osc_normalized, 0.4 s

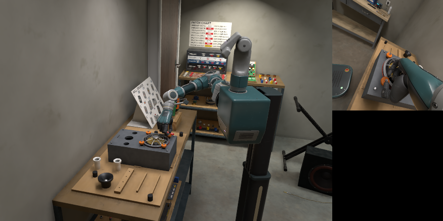R 326 -248 144, -10 10 -99, 47 88 4, 8, tips 18 30 107, 18 63 108, 6 43 73, -9 41 65, -21 39 59. Base. Camera 469 1100 836, -9 -92 -37, -100 8 2

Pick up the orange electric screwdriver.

[0.000, 0.001, 0.184, 0.000, 0.000, 0.000, 0.83, 0.000, 0.000, 0.000, -0.006, 0.001, -0.006, 0.000, -0.001, 0.007, 0.000, -0.006, 0.004, 0.000, 0.000, 0.000, 0.000, 0.000, 0.000]
